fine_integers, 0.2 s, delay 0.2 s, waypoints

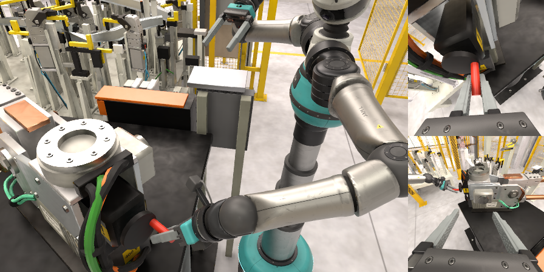R 322 33 475, 42 76 -50, 83 -54 -12, 80. L 375 508 226, 71 -15 -69, -49 -81 -32, 18. Camera 220 882 828, 13 -77 -63, -99 -17 1
32228,3348,47546,-20733,-10382,-10995,8000,37452,50847,22635,-26394,9216,-11991,1774

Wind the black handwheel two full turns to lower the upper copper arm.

32093,3197,47559,-20723,-10378,-11011,8000,37258,50820,23823,-26361,8989,-12037,1377
